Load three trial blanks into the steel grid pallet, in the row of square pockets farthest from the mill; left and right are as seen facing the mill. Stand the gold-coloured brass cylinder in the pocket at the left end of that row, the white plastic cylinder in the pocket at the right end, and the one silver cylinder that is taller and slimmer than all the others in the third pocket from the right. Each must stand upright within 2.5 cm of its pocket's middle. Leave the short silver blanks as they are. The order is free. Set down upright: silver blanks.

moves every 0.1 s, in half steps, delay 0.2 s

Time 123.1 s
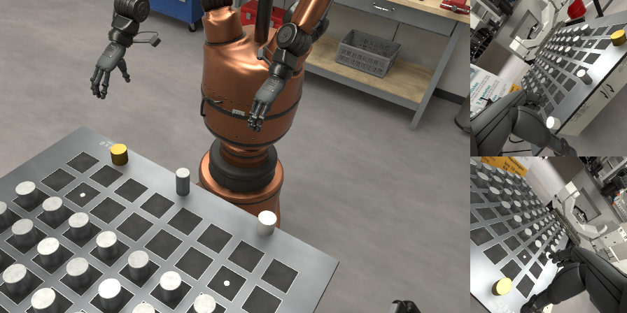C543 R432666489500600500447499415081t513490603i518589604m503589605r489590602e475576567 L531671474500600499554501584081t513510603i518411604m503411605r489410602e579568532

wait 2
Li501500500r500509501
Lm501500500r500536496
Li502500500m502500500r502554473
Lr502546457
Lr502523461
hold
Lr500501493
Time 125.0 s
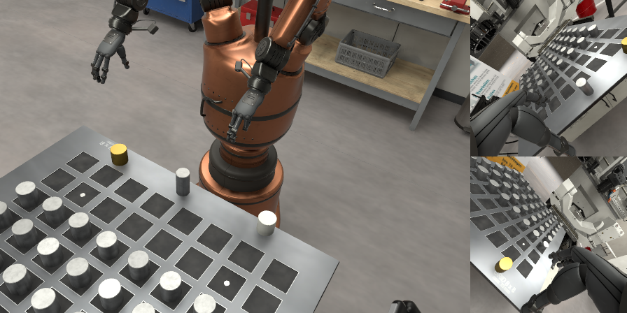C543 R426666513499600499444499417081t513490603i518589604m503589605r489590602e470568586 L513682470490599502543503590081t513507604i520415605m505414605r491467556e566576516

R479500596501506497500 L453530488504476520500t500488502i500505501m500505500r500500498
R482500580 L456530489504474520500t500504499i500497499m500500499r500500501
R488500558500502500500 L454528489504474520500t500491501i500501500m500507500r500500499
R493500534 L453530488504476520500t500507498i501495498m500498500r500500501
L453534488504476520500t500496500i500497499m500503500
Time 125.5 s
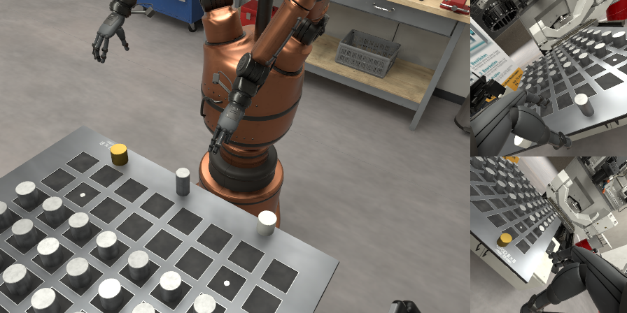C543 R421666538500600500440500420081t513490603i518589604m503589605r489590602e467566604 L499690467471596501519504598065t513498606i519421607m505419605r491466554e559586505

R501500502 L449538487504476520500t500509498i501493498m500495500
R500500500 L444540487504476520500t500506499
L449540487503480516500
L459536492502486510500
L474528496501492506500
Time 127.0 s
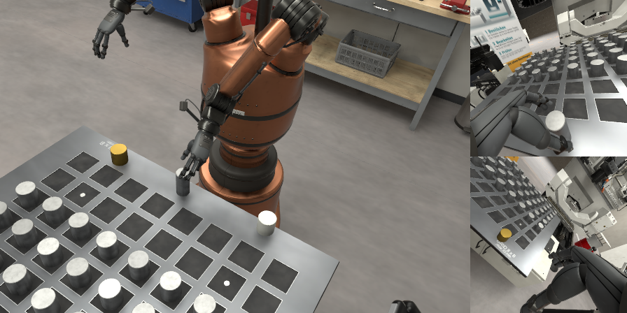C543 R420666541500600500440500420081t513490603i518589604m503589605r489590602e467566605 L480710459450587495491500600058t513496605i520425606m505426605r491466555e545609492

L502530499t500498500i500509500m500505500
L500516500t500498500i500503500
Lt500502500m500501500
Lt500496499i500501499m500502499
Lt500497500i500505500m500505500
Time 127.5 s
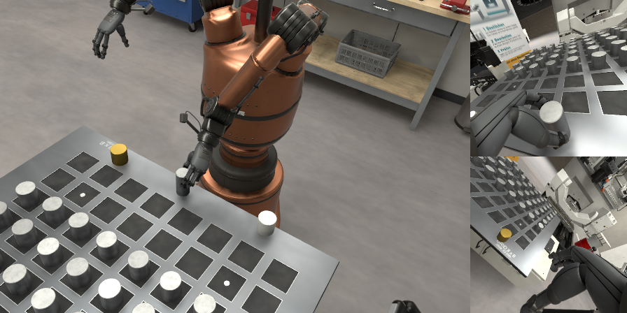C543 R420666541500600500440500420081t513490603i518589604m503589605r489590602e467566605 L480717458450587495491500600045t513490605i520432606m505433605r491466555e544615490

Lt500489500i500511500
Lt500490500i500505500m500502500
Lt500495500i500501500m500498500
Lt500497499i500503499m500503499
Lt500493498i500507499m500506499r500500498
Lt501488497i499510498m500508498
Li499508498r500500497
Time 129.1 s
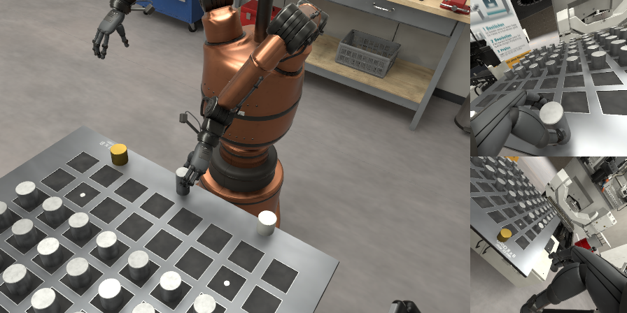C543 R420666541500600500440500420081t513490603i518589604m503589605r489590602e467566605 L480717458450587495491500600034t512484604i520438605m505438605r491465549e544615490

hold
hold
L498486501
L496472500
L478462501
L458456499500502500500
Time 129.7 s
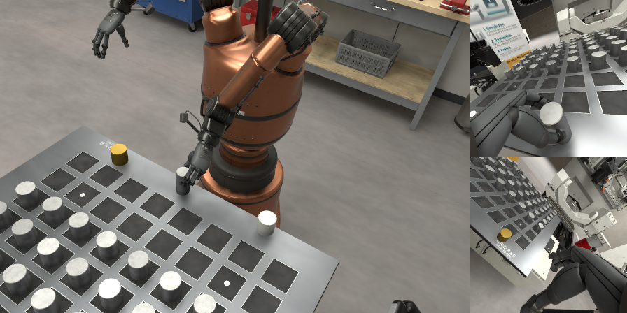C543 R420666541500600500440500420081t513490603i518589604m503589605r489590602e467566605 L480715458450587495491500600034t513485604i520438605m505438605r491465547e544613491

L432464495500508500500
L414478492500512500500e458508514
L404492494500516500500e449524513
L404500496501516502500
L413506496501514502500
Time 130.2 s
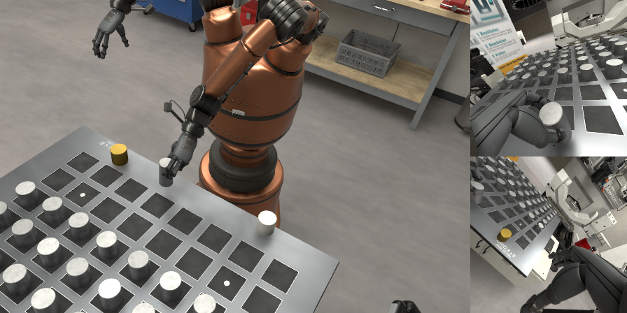C543 R420666541500600500440500420081t513490603i518589604m503589605r489590602e467566605 L463708457450587499498500600034t513485604i520438605m505438605r491465547e534612496

L424510496498510501500
L448518496498506501500
L471520499
L490512498
L499502498500500500500t503486497r500499500
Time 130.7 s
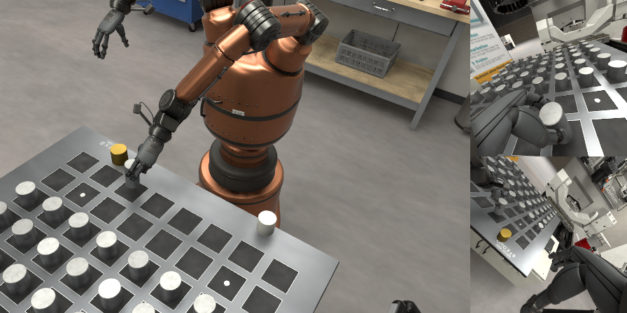C543 R420666541500600500440500420081t513490603i518589604m503589605r489590602e467566605 L443711456450587504508500600034t513485604i520438605m505438605r491465547e522621499

hold
hold
L499512503
L497524503
L497526503
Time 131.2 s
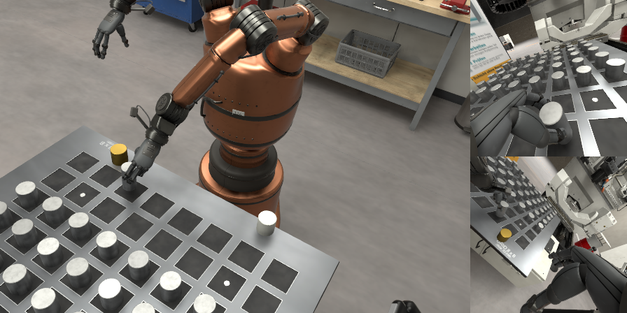C543 R420666541500600500440500420081t513490603i518589604m503589605r489590602e467566605 L443713456450587504508500600034t514485604i520438605m505438605r491464547e521623499

L499518503
L501508502
Lt500486498i499508499
hold
hold
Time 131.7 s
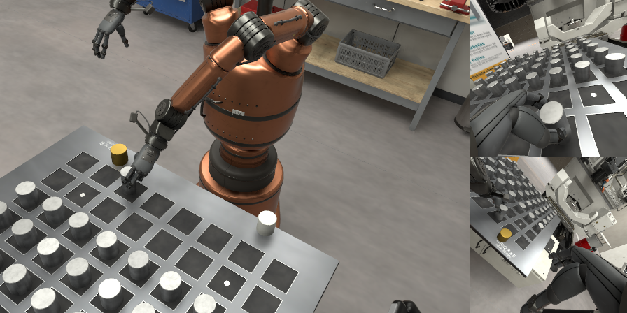C543 R420666541500600500440500420081t513490603i518589604m503589605r489590602e467566605 L442718457450587504508500600034t515485604i520438605m505438605r491464547e520626499

Lt500493499i499504499m500503499
L502500499t500499500i500501500m500501500
L502498499t500502500i500498500m500498500
L502494499t500503500i500496500m500496500
L500480500t500507500i500492500m500491500r500501501
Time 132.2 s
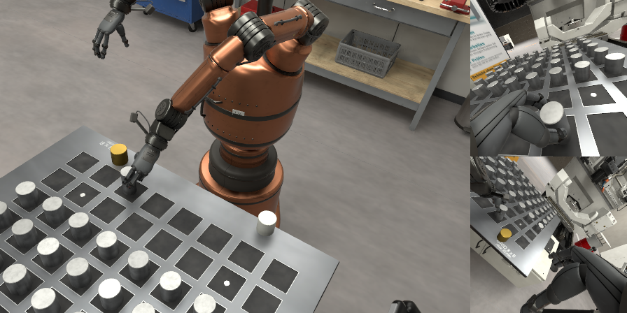C543 R420666541500600500440500420081t513490603i518589604m503589605r489590602e467566605 L442718457450587504508500600036t514486605i520438605m505438605r491464547e520626499

L498462501t499520499i500481500m500480500r500501504
L499440503500502500500t499517499m500483500r500502505
L499422507500504500500t499511500r500502506
L493416525500506500500t499503500r500501504
L486424543500508500500r500500503
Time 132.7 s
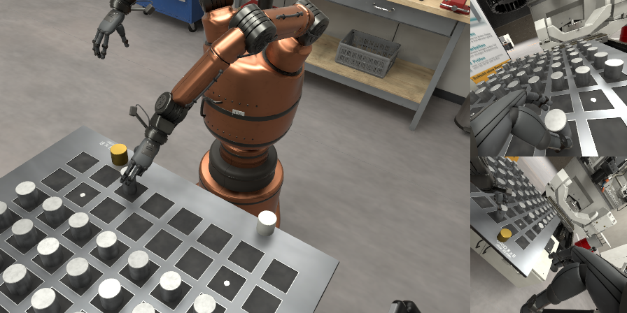C543 R420666541500600500440500420081t513490603i518589604m503589605r489590602e467566605 L442708457450587504509500600072t514503604i520419606m505419605r491465551e522616501

L477454567500512500500r500500502
L470486587500514500500e490482517
L467508595500514500500e482498514
L468520592500512500500e476508515
L473544579500512500500e471528508
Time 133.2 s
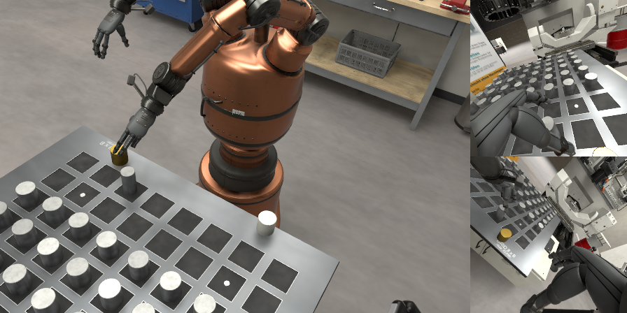C543 R420666541500600500440500420081t513490603i518589604m503589605r489590602e467566605 L436695474451587509519500598075t513505605i520417606m505417605r491466555e521606507

L481562561500510500500e471546499
L487566536502506499500
L494556516502504499500
L500538504
L503522501
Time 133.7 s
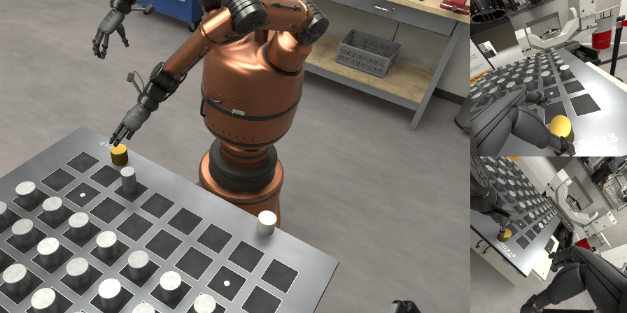C543 R420666541500600500440500420081t513490603i518589604m503589605r489590602e467566605 L430709490452587514527500596075t513505605i520417606m505417605r491466555e514617508

L500510500
hold
hold
hold
L497514488t500496500i500504500m500505500
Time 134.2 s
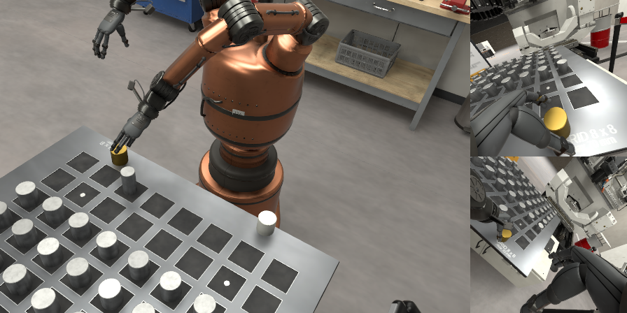C543 R420666541500600500440500420081t513490603i518589604m503589605r489590602e467566605 L430714490452587514528500596075t513505605i520417606m505417605r491466555e513619507

L490528478t500490500i500510500m500511500
L493540483t500489500i500511500m500511500
L498542494i500504500m500505500
L502526499t500497500i500503500m500503500
hold
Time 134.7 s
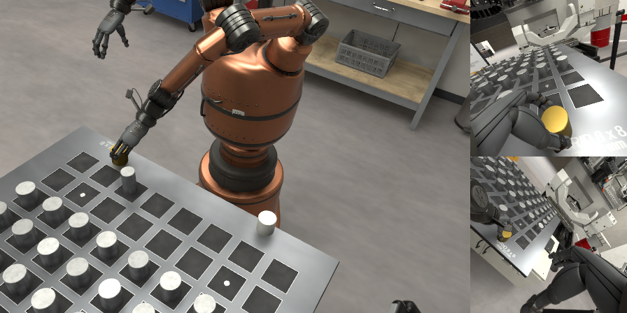C543 R420666541500600500440500420081t513490603i518589604m503589605r489590602e467566605 L429722487452587514528499596054t513494605i520427606m505428605r491466555e511627506

L501500502t500491500i499506500m500506500r500500499
Lt500498500i499500500m500502500r501500500
Lt500490499i499504500m500505499r500500499
Lt501484497i499508499m500508498r500500497
Lt501477495i499512498m500512497
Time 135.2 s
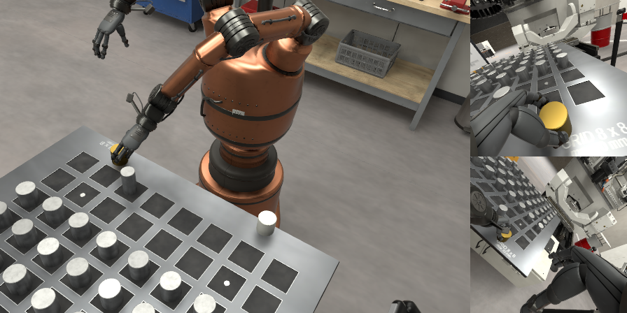C543 R420666541500600500440500420081t513490603i518589604m503589605r489590602e467566605 L429723487452587514527500596047t513490605i519429606m505430605r492466555e511628506

Lt501479496i500511499
Lt501476494i499515498m499516497r500500498
Lr500500498
Lt502476494r500500498
Lr500500498
L501496502
L501484502r500499498
L504468498
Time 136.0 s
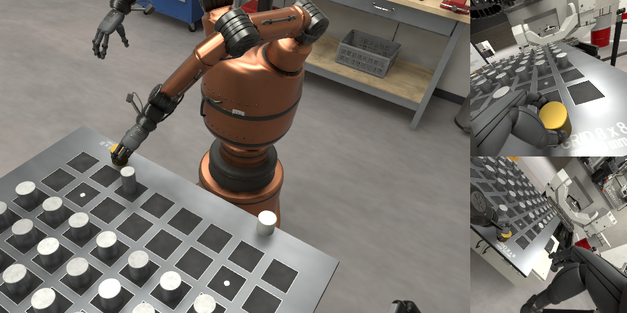C543 R420666541500600500440500420081t513490603i518589604m503589605r489590602e467566605 L429723487452587514528500596043t513487604i520431605m505432605r491466550e511628506

L512442488498498501500
L528424475498496501500
L550422459501492502500t503474494m501514496r500499499
L568434446501490502500
L578450438500488500500
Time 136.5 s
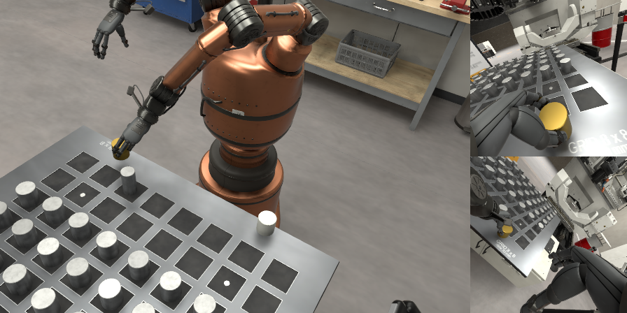C543 R420666541500600500440500420081t513490603i518589604m503589605r489590602e467566605 L433711484452587513526500597043t512488604i519432605m504433605r491465548e518615505

L581462436500486500500e566466471
L583470436500486500500e565472474
L585476435500486500500
L585480435500484500500
L585482435500482500500
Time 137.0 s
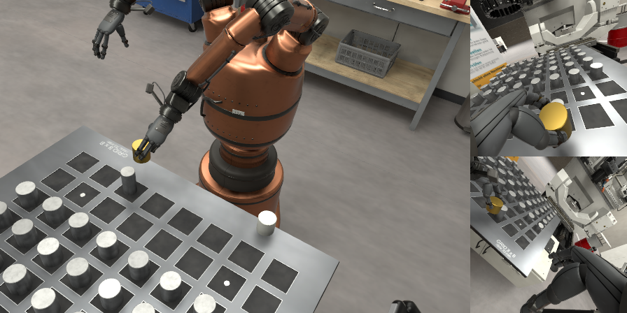C543 R420666541500600500440500420081t513490603i518589604m503589605r489590602e467566605 L454701466450587507514500599043t512488604i519432605m505433605r491464547e535605498

L585486435500480500500
L584488433500480500500
L583492436500482500500
L585492435498480501500
L585492435498480501500
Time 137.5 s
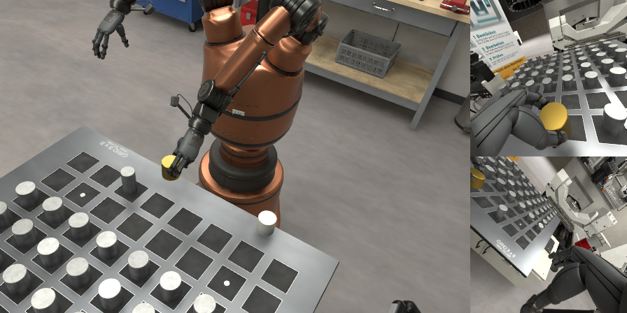C543 R420666541500600500440500420081t513490603i518589604m503589605r489590602e467566605 L477698448450587499496499600043t512488604i519432605m505433605r491464547e548602495

L584494433499480498500
L585496435500480500500e536506489
L583496436500480500500e538510488
L585498435500480500500t505474494e530512489
L585500435498482501500e524514490
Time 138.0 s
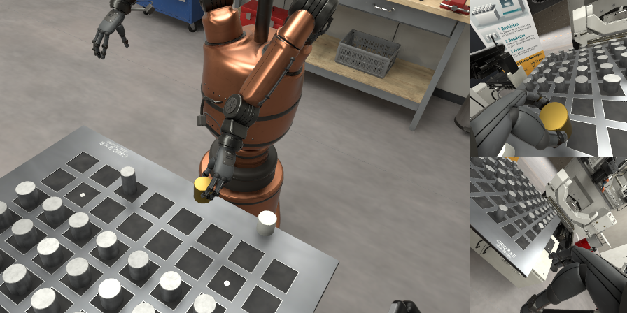C543 R420666541500600500440500420081t513490603i518589604m503589605r489590602e467566605 L501698429451587489477500597043t512488604i519432605m505433605r491464547e559603492

L585502435498482501500e521518489
L583506436500482500500e519522488
L583510436500484500500
L583514436500484500500
L582520438498486501500
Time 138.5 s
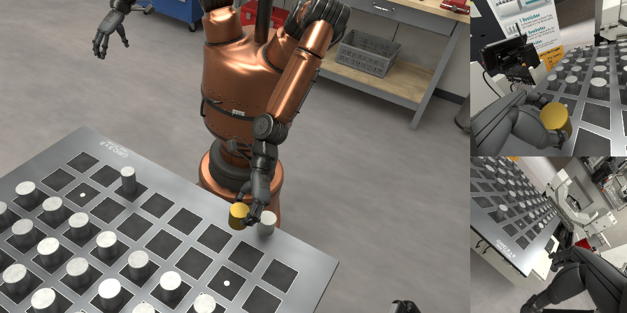C543 R420666541500600500440500420081t513490603i518589604m503589605r489590602e467566605 L524701410454587481461499592043t513488605i519432605m505433605r491464547e564609489

L577528441497488499500
L569540448499488498500
L552548458500490500500
L533546475498494501500
L516536491
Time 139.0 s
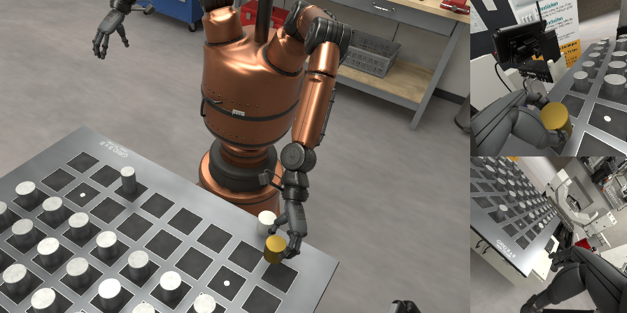C543 R420666541500600500440500420081t513490603i518589604m503589605r489590602e467566605 L544711394457587476450500587043t514488605i519432605m505433605r491464547e565624484

L506516499
L503498501500498500500
Lt502474494
hold
L501496502
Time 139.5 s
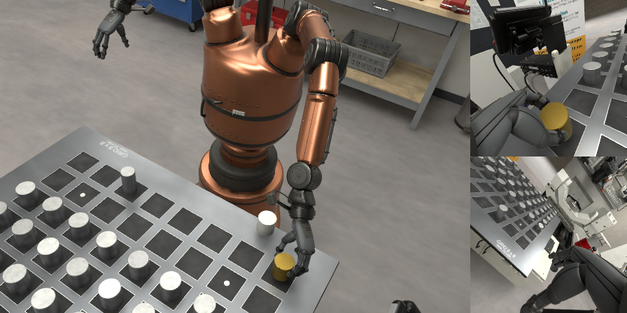C543 R420666541500600500440500420081t513490603i518589604m503589605r489590602e467566605 L547718391457587474448500585043t514488605i519432605m505433605r491464547e566629483

L499508503
L498518501
L498520501
L501514502
L503504503
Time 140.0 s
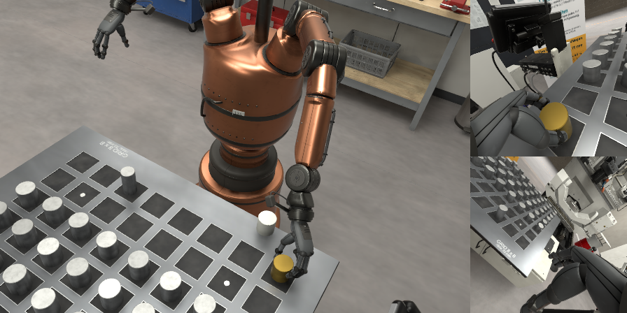C543 R420666541500600500440500420081t513490603i518589604m503589605r489590602e467566605 L547722391457587474448500585043t513488605i519432605m505433605r491464547e566633482

hold
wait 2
L499502503t501486498i499507499m500507498
Lt499500500i499500500m500501500
L499498503t500502500i500498500m500498500
L501494502t500504500i500496500m500496500
